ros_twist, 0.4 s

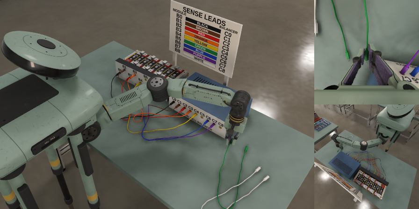R 674 -479 61, 1 0 -100, -22 97 -1, 10. Base. Camera -273 -847 1138, 56 49 -67, 66 -75 0

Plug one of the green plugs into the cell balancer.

twist: {linear: {x: -0.129, y: 0.173, z: 0.075}, angular: {x: 0.00, y: -0.01, z: -0.20}}
gripper: {position: 0.000}
cmd_vel: {linear: {x: 0.000, y: 0.000}, angular: {z: 0.000}}
